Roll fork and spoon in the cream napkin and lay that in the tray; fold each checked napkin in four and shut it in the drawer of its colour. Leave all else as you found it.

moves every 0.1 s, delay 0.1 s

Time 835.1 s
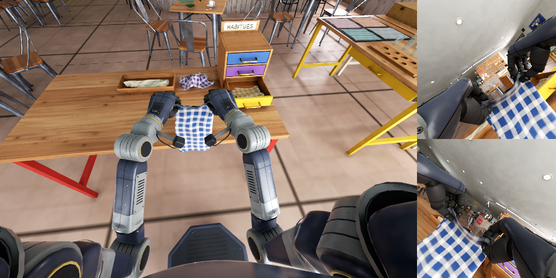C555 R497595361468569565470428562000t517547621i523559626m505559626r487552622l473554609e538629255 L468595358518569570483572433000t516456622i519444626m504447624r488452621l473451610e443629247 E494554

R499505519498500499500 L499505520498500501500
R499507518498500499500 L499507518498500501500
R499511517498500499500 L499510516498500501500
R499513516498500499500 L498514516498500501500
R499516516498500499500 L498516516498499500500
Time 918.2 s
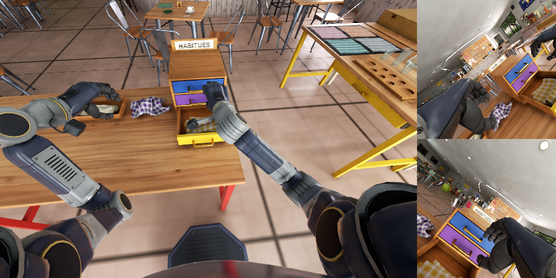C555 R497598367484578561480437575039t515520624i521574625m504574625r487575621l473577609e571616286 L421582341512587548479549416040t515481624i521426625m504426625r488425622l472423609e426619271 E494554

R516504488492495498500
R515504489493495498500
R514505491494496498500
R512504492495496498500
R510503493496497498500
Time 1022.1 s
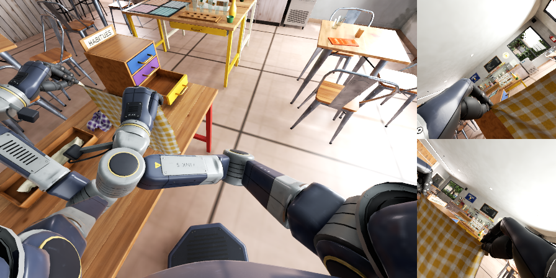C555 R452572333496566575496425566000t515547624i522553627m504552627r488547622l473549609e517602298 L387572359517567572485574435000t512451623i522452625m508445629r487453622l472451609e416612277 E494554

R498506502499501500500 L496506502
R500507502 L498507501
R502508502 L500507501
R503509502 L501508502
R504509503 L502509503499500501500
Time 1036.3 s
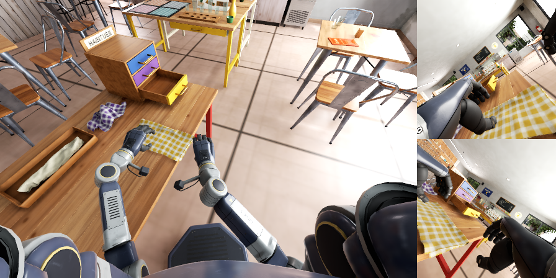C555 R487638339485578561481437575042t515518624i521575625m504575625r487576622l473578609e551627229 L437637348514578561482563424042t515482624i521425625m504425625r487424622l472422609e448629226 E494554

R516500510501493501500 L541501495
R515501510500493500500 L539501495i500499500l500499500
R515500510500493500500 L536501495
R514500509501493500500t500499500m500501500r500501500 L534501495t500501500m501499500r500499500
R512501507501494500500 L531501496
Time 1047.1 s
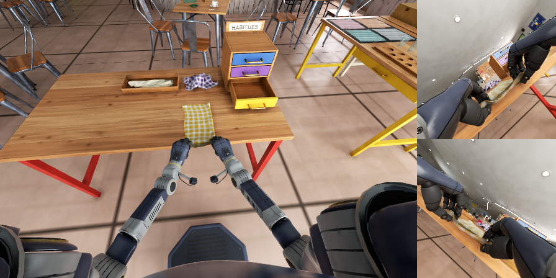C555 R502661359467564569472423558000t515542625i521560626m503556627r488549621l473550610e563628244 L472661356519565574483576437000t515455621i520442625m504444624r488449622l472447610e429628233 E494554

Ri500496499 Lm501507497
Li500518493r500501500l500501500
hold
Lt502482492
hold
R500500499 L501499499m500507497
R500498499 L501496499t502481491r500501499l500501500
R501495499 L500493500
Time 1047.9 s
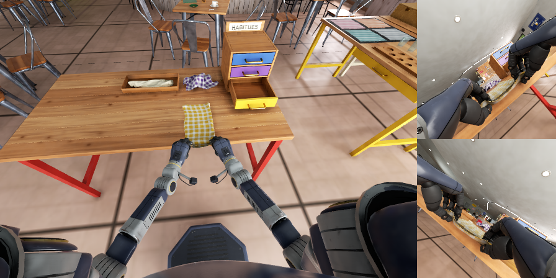C555 R502661359467564569472423558000t515542625i521558625m503555628r488549622l473551610e563628244 L472661356519565574483576437000t517456621i522442626m505445625r488449622l472448610e430628232 E494554

R500492499t501511496m501492497 L500491499m500507497
R500491499t501512495i500496498 L500491498r500501500
R500492499t501512495i500495498m501493496r500499499 L500492498i498518493
R500494499t500513495m501493496 L500494499
Rt500514495i499494498
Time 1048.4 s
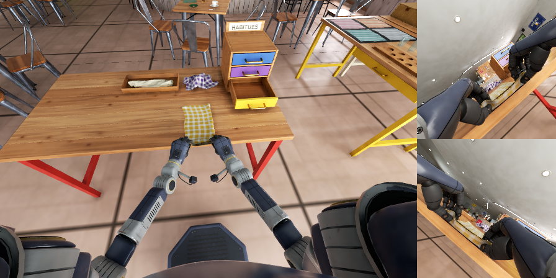C555 R502657359467564569472423558000t516544624i521558625m504553627r488548621l473551610e564628243 L472657356519565574483576437000t516456621i521443626m504447624r488451621l472449610e430628231 E494554

Rt501515495i499493498 Li499519493
Rt501516494m500492497 Lt502480491l500501500
Rt501517493i500492497m500492496
Rt501518493i500491497m500491496
Rt501519492i499490497 Li502520492m500506497r500501500
Rt501520491i499490496 Lt503480490
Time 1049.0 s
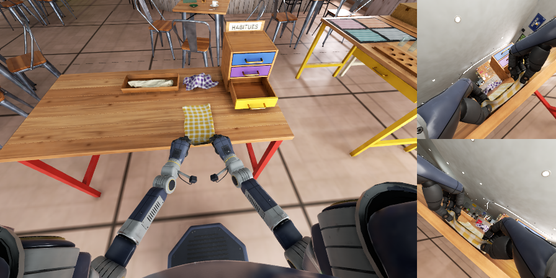C555 R502657359467564569473423558000t516545624i521559625m503553627r488547621l473551610e564628243 L472657356519565574483576437000t516455622i519442627m504447624r488451621l472450610e430628231 E494554

Rt502521491i499489496m502491496 Lm501507497
Rt502522490m502491495r500499500 Lt501480490l500501500
Rt502523490i499488496m502490495
Rt502524489
R500497498t502525488i499487495r500499500 L500497498
R501492496t502526487i499486494m501489494 L500492496
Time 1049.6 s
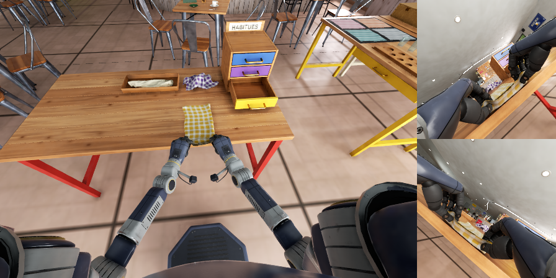C555 R502657359467564569473423558000t516545624i521559625m504553627r488546621l473551610e564628243 L472657356519565574483576437000t517455622i525444626m504448624r488452621l472451610e430628231 E494554

R501488494t502527486i499485494 L500488494
R501485493r500501500 L501485494
R501483493 L501483494
R501481493499500499500 L501481494499500500500
R500480493r500499500 L500480494
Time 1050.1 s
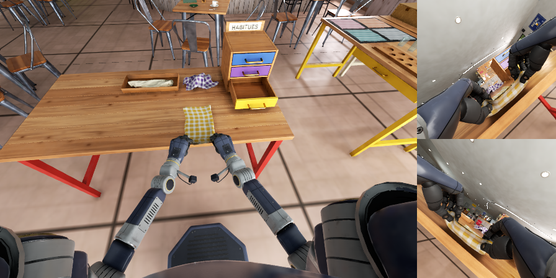C555 R502650356467565569472424558000t516545624i522559625m505553627r488547621l473551610e565627239 L473649353519565574483576437000t517455622i525444626m504448624r488452621l472451610e431628227 E494554

R500480493 L500479494
R500480495 L501480495
R500480497499500500500r500501500 L501480497499500500500
R500480497 L500480498
R500477497 L499477498
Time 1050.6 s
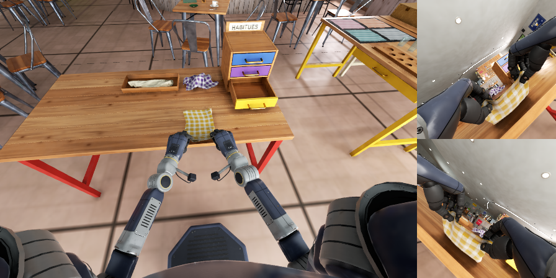C555 R503639354468566568472425560000t516545624i522559625m505553627r488546621l473551610e563627235 L473639351519566573483575436000t517455622i525444626m504448624r488452621l472451610e439628223 E494554

R499473497r500499500 L500473497
R500471497 L500471497
R501470497 L500471497499500500500
R500470497499500499500r500501500 L500470498
R500470498 L499470498
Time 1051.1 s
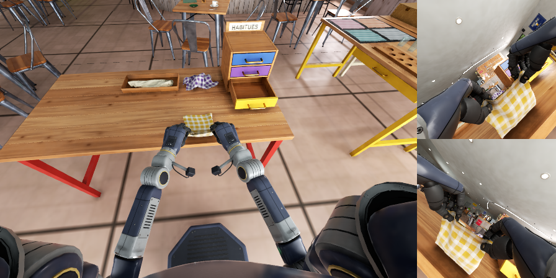C555 R503624353468566568472425560000t516545624i522559625m505553627r488546621l473551610e559628235 L473624350519567572483574435000t517455622i525444626m504448624r488452621l472451610e443629224 E494554

R500471499 L499472498
R500473499r500499500 L500472499
R500473499 L500472500
R500473500 L500473500
R500472502r500501500 L500472501
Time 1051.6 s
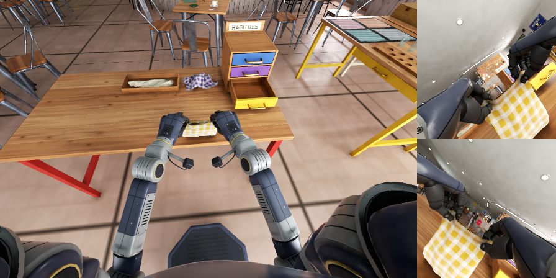C555 R503609352468567567471426560000t517545624i522559625m505553627r488546621l473551610e554629239 L473609350519567572483574435000t517455622i525444626m504448624r488452621l472451610e443630230 E494554

R500471503 L500471502
R500470503 L500471503
R500471504r500499500 L500472504
R500472504 L499471505
R500473505 L499472505
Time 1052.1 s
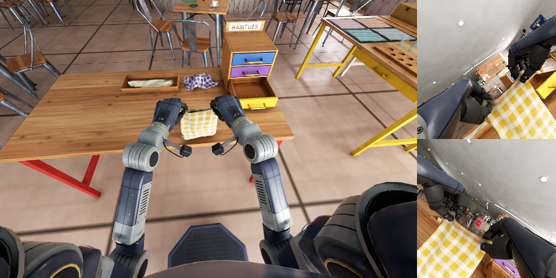C555 R503594355468567567471426560000t517545624i522559625m505553627r488546621l473551610e544630251 L473594352519567572483574435000t517455622i525444626m504448624r488452621l472451610e443630244 E494554

R499474505r500501500 L500474505
R499475505 L500476505
R500477504 L500478504
R500480503r500499500 L500480504
R500484502 L500484503
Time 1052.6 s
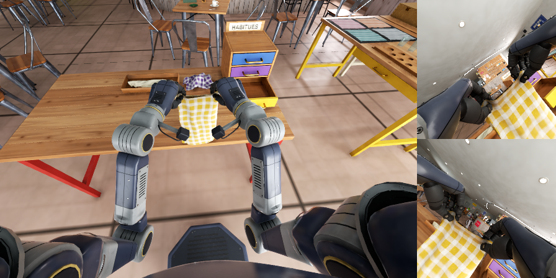C555 R502581358468567567471426560000t517545624i522559625m505553627r488547621l473551610e536627263 L473581355519567572483574435000t517455622i525444626m504448624r488452621l472451610e444627258 E494554

R500488502 L500488501
R500493501r500501500 L500492500
hold
hold
Rr500499500
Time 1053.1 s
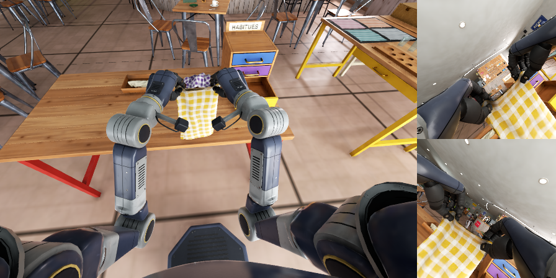C555 R502577359468567567471426560000t517545624i522559625m505553627r488547621l473551610e533626267 L472577356519567572483574435000t517455622i525444626m504448624r488452621l472451610e444626262 E494554

hold
hold
Rr500501500
hold
hold
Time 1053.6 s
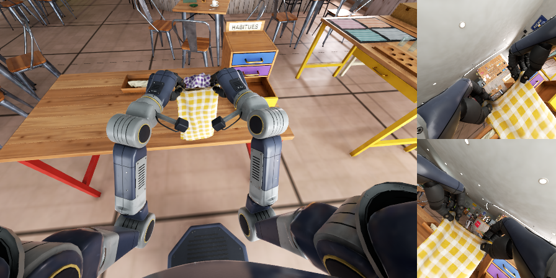C555 R502577359468567567471426560000t517545624i522559625m505553627r488546621l473551610e533626267 L472577356519567572483574435000t517455622i525444626m504448624r488452621l472451610e444626262 E494554

Rr500499500
hold
hold
Rr500501500
hold
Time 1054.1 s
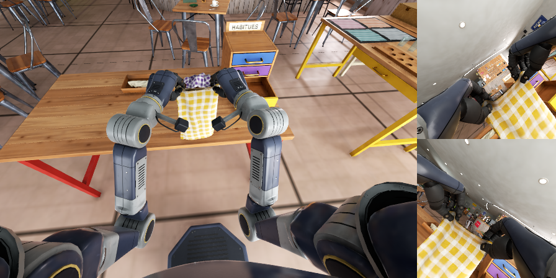C555 R502577359468567567471426560000t517545624i522559625m505553627r488546621l473551610e533626267 L472577356519567572483574435000t517455622i525444626m504448624r488452621l472451610e444626262 E494554

hold
Rr500499500
hold
hold
Rr500501500
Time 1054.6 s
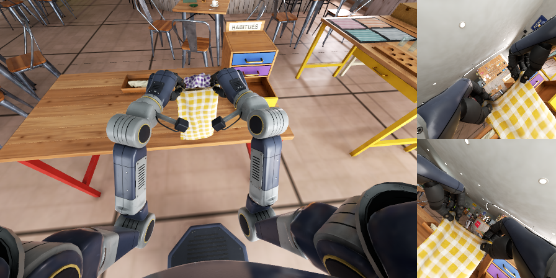C555 R502577359468567567471426560000t517545624i522559625m505553627r488546621l473551610e533626267 L472577356519567572483574435000t517455622i525444626m504448624r488452621l472451610e444626262 E494554

hold
L500500499
R500503499r500499500 L500503499
R500507499 L500507499
R500509499499500500500 L500509499499500501500
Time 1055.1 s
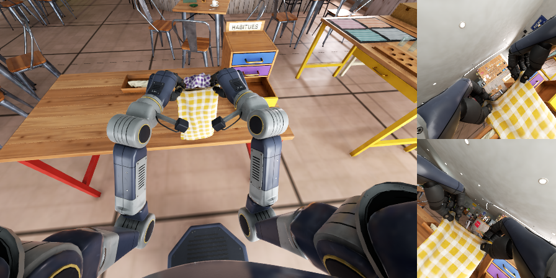C555 R502578359468567567471426560000t517545624i522559625m505553627r488546621l473551610e534627265 L472578356519567572483574435000t517455622i525444626m504448624r488452621l472451610e444626260 E494554

R500510499r500501500 L500510499
R500511499499500500500 L500511500499500500500
R500511500 L500511501499500500500
R500510502499500499500r500499500 L500511502
R500511505 L499511505499500501500
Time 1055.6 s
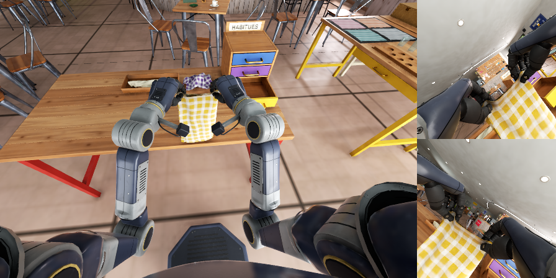C555 R502584359468568566471427562000t517545624i522559625m505553627r488547621l473551610e537628262 L472584357518569570483573434000t517455622i525444626m504448624r488452621l472451610e444628256 E494554

R499511509499500499500 L499511509
R499511511r500501500 L499511511498500500500
R499511513498500500500 L499512512
R499512513498500500500 L499512513499500500500
R499513514499500499500r500499500 L499513514499500501500
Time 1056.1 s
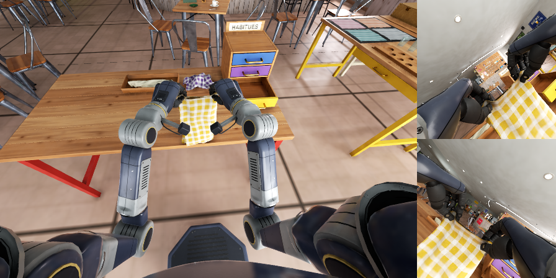C555 R501590365469570564470429564000t517545624i522559625m505553627r488547621l473551610e537628263 L472591363518571568482571432000t517455622i525444626m504448624r488452621l472451610e443627257 E494554

R499515515499500499500 L499514515498500501500
R498515516498500499500 L499515516
R498516517r500501500 L498516517498500500500
R499516518499500499500 L498517517
R499517518499500499500 L498516518499500501500
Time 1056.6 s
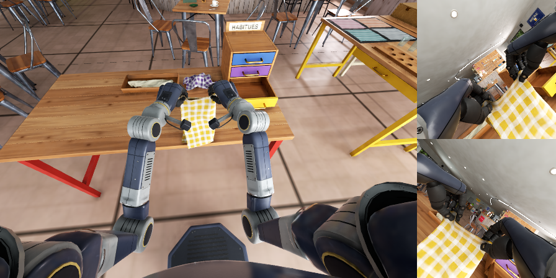C555 R500599374470573562469431566000t517545624i522559625m505553627r488546621l473551610e536627266 L471599372517573566482568429000t517455622i525444626m504448624r488452621l472451610e443626260 E494554

R499516518498500499500r500499500 L498516518498500501500
R499516518 L498516518
R499515518499500500500 L499515517499500500500
R499514517499500500500r500501500 L499515516498500501500
R499514516498501499500 L498514516
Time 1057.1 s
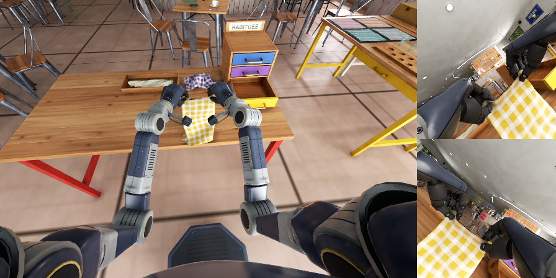C555 R500609385471575560468434568000t517545624i522559625m505553627r488546621l473551610e534625271 L470608382517576563481566427000t517455622i525444626m504448624r488452621l472451610e442625265 E494554

R499514516 L498514516499500500500
R499514516499500499500r500499500 L498514517498499501500
R499514516499500499500 L498514517
R499514517498500499500 L498514517499500500500
R498513516r500501500 L498514516498500500500
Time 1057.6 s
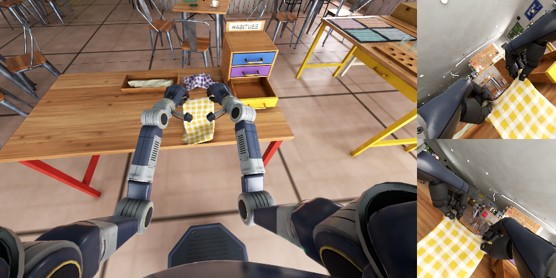C555 R499617394473577557467437570000t517545624i522559625m505553627r488546621l473551610e533622277 L469617392516578561480563425000t517455622i525444626m504448624r488452621l472451610e442622271 E494554

R499512515499500499500 L498512516
R500511515499500499500 L499512514499500501500
R499510513r500499500 L499510513499500501500
R499509511499500500500 L499508511499500500500
R499507509 L500507508499500500500
